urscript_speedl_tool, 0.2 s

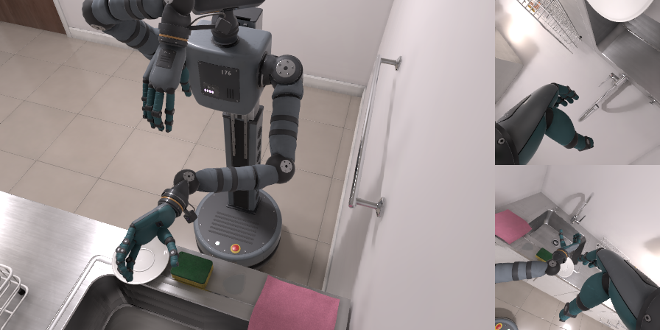R -154 573 629, 0 100 0, -31 0 -95, 96, tips 15 -12 123, 21 106 124, 4 106 125, -13 107 122, -28 104 102. L -197 746 333, 24 -10 -97, 96 -12 25, 82, tips 15 1 124, 21 -95 126, 4 -96 125, -12 -96 122, -28 -97 106. Camera 1856, 0 77 63, 100 0 0

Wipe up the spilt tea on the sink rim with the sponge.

speedl(in_tool([0.000, 0.000, 0.000, 0.00, 0.00, 0.00]), a=5) # right
rq_move(0) # right
set_thumb([0.000, 0.000, 0.000]) # right
set_index([0.000, 0.000, 0.000]) # right
set_middle([0.000, 0.000, 0.000]) # right
set_ring([0.000, 0.000, 0.000]) # right
set_little([0.000, 0.000, 0.000]) # right
speedl(in_tool([0.083, 0.054, -0.045, -0.64, 1.28, -0.69]), a=5) # left
rq_move(37) # left
set_thumb([0.000, 0.000, 0.000]) # left
set_index([0.000, 0.000, 0.000]) # left
set_middle([0.000, 0.000, 0.000]) # left
set_ring([0.000, 0.000, 0.000]) # left
set_little([0.000, 0.000, 0.000]) # left
